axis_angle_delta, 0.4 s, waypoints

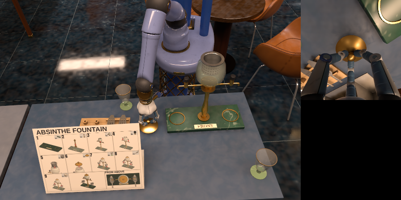R 496 -88 47, 0 0 -100, 87 49 1, 17, tips 0 -16 146, 15 9 146, -15 9 146. Base. Camera 1267 114 1065, -66 -15 -74, -17 98 -5

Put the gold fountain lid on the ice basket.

position: 0.0 0.0 0.3; gripper: 0.2; thumb: 0.0 0.9 -0.4; index: -1.2 -0.7 -0.6; middle: 1.1 -0.7 -0.5
base: 0.0 0.0 0.0
